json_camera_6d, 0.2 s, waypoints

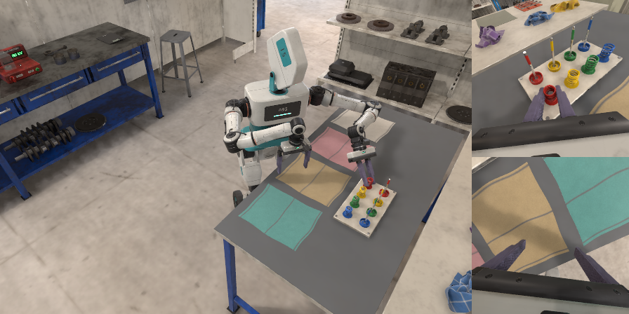R 279 54 1608, 2 74 67, -97 19 -18, 128. L 648 126 1577, 25 97 -6, -95 24 -22, 28. Base. Camera 2052, -2 -74 -67
{"right": {"position": [0.279, 0.054, 1.608], "rotation": [0.261, 0.647, -0.716, -0.965, 0.193, -0.178], "gripper": 0.128}, "left": {"position": [0.648, 0.126, 1.577], "rotation": [0.202, -0.109, -0.973, -0.946, 0.236, -0.223], "gripper": 0.028}, "base": [0.000, 0.000, 0.000]}

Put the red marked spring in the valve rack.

{"right": {"position": [0.279, 0.054, 1.608], "rotation": [0.261, 0.647, -0.717, -0.965, 0.192, -0.178], "gripper": 0.128}, "left": {"position": [0.648, 0.126, 1.577], "rotation": [0.202, -0.109, -0.973, -0.946, 0.236, -0.223], "gripper": 0.048}, "base": [0.000, 0.000, 0.000]}
